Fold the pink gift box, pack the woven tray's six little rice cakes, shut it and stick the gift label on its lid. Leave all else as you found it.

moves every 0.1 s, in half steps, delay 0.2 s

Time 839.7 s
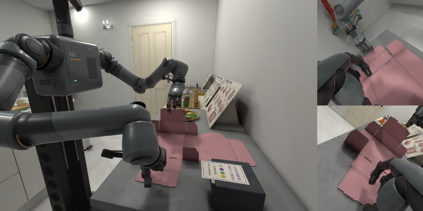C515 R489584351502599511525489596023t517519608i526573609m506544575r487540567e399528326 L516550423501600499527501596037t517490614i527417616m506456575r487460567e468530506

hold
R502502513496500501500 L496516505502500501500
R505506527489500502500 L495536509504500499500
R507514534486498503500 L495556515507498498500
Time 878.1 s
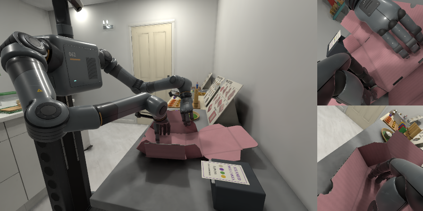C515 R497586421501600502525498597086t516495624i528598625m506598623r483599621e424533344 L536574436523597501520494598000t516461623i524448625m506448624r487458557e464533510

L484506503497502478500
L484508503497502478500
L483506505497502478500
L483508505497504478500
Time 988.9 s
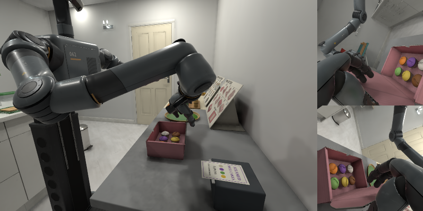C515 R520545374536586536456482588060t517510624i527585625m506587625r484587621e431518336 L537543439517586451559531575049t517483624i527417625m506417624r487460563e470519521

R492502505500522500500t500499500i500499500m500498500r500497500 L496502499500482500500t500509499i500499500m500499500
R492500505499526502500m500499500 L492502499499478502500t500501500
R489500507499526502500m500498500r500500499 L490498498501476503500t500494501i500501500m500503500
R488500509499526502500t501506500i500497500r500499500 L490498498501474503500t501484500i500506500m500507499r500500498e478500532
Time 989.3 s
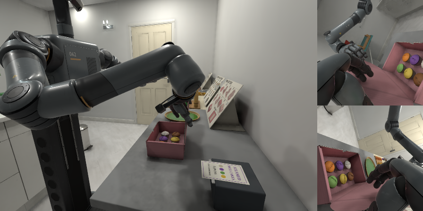C515 R519546375540586530468482593059t517509624i527584625m506585625r484586621e425520333 L536544439522586454550531581070t517498623i527413625m506412625r487460567e466521524

R490498509499526502500t501513500i500493500m500497500r500498500 L490498498502474501500t502473498i499511499m500512498r500500497
R491498512499526502500t502522497i499489499m500495499r500497500 L489500496500474500500t503466495i499515499m500515497r500500497
R491498512500526500500t502523497i499489499m500495499 L488498493499476502500t502477497i499509499m500509498r500500498
R491500514502526501500t501512498i500496499m500498499 L489498496499476502500t501493499i500501500m500501500
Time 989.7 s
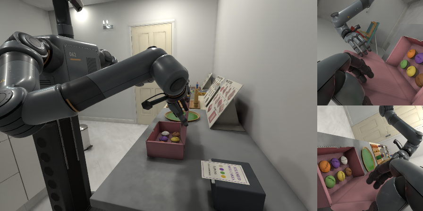C515 R516545377544587521487483598054t516511624i527581625m506583625r484585621e418523330 L535543439529587460533530589053t516488624i527419625m506418624r487460565e462521531

R492498516502526501500t501510498i500495499m500494499 L489498494499474502500t500507501i500496500m500497501r500500502
R494498517502526501500t500503499i500499500m500496500r500498500 L490498492499474502500t500518502i501490501m500490503r500500503
R494498517502524501500t500497501i500502501m500498501r500495500 L490500492497474501500t501510501i500498500m500497502r500500503
R495498515506520502500t500491501i501506501r501494500 L490500492497474501500t502512501i500496500m500492502
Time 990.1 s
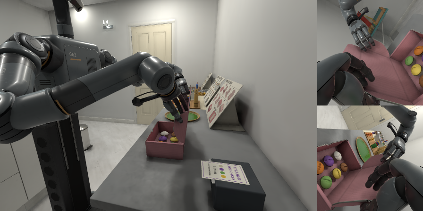C515 R515545379546588513506482598032t517526622i526571623m506577623r484583621e412525329 L533543438535587466516531594032t516474622i526425624m506426622r487460564e457522535

R495498515509516503500t501494501i500504501m500500501r501493500 L490502492497476501500t503504500i500501500m500497501
R496498511517506506500t502497501r501494500 L491502490495478502500
R497498508522496510500i500498500m500498500r500497500 L489500490494480504500t502499500i500503500m500502501
R500498506526492511500t502510499i500496499r500495500 L485502488493494508500i500505500m500504500
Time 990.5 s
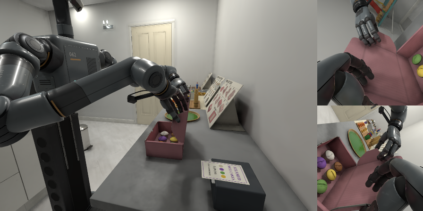C515 R513545382546588509521479595041t515517623i526575624m506575624r485577621e408528329 L531543437540587471498532595053t516490624i527420625m506421624r487460567e454523537

R500498511524488511500t503520497i499492499m500496499 L485502484490510511500t501498500i500505500m500505500
R503498522514482507500t503527494i499489498m500495498 L485502476493520508500t501493500i500502500m500503499
R505498534506476502500t502519496i499493499m500496499 L488500468497526503500t502480498i500506499m500507498r500500498
R507498534502474501500t500491501i501506501m500502501r500503500 L493500468499526502500t503468494i499511497m500511496r500500497
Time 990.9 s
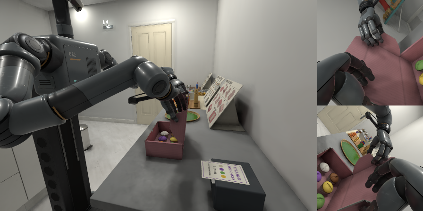C515 R512544385539588526519464592034t516521623i526570624m506573624r485571621e410529331 L527543434536587468492537592050t516491624i526425625m506425625r487460567e452526537

R506498524500478500500t499483503 L495498477499520502500t503468492i499512497m500512496r500500497
R496490499500496500500t499483502 L496494501498504499500t502477494i499509498m500508498r500500497
R480482472500512500500t499489501i500504500m500502500r500502500 L494486528500490500500t499518504i501490502m500489503r500500503
R477458458500522500500t500490500i501506500m500505500r500505500 L494468545500482500500t498529506i501485503m500485504
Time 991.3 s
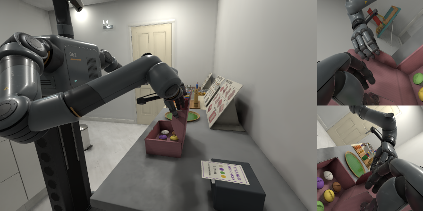C515 R514544391532588535504462592032t517523623i526570624m506572624r485572621e417528334 L525543428528588461507538592013t518465620i525435622m506436621r487460564e457524533

R483440458501526504500t500498500i500503500m500503500r500503500e465476466 L499454551499482502500t498518505i501493502m500493503
R492442469502530511500t500501500i500504500m500504500r500504500 L507460562501494509500t499508501i500495501m500495501
R499454480504530518500t500503500i500503500m500503500r500503500 L517474572500508517500t500501500i500499500m500499500
R500462487505530521500m500503500r500503500 L519482577501518522500t500506500i501493500m500493500
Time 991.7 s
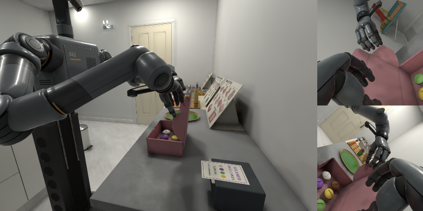C515 R510536383536588530517462591049t517511624i526576624m506576624r485576621e411526328 L525537436532587464498539592039t517481624i526426624m506426624r487460567e453522539

R502460490505532521500i500502500m500502500r500503500 L516484574501520522500t500501500i500499500m500499500
R500458489505532521500 L509486557500516517500t500505500i500495500m500495500
R500460489506532519500t500499500i500502500m500501500 L506490536500512513500t500509500i501491500m500491500
R504466495505532517500m500501500 L502494518t500511500i501490500m500489500
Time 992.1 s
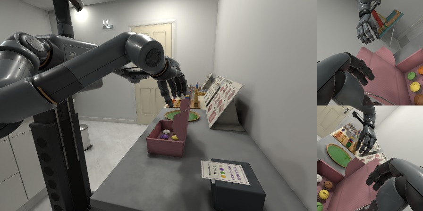C515 R509527380529592525543464583049t517513624i526579624m506579624r484580621e409521324 L527533452517591462501538592046t517485624i526422625m506422625r487460567e453516543

R510470502505534515500 L502498505
R516476510507534511500 Li500497500m500497500
R517480517507536509500t500501500i500499500
R520484522507536509500
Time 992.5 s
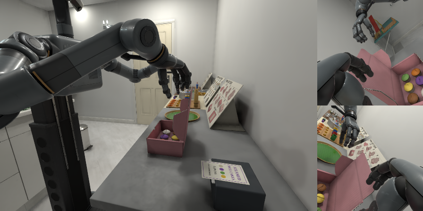C515 R510519379522595523566468568051t517513624i527581624m506580624r484581621e410517322 L528531456510592461504539592066t517494624i527412625m506412625r487460567e454515542

R522484523508536507500r500499500
R522484523507536505500
R521486525506536506500
R521486525508536507500m500499500
